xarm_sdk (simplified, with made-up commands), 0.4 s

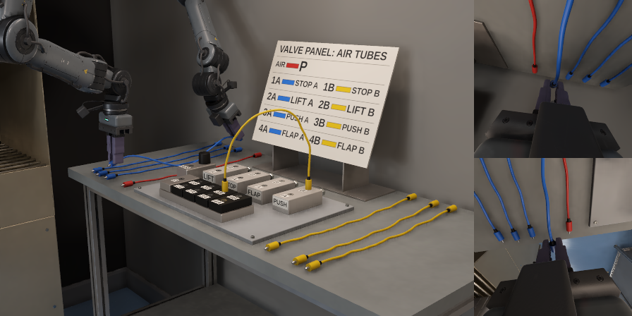R 100 -7 73, -4 -4 -100, 74 -68 0, 13. L 395 308 73, 38 42 -82, -75 67 0, 13. Base. Camera 599 -1499 472, -11 96 -25, 99 11 -1
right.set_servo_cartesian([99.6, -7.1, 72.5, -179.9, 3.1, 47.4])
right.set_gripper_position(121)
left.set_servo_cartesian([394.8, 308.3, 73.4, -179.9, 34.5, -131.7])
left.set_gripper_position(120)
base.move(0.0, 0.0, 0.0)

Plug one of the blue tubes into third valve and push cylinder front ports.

right.set_servo_cartesian([93.8, -28.9, 104.9, -179.9, -10.7, 49.7])
right.set_gripper_position(0)
left.set_servo_cartesian([361.9, 275.8, 101.6, -180.3, 19.7, -124.4])
left.set_gripper_position(0)
base.move(0.1, -0.2, 0.0)
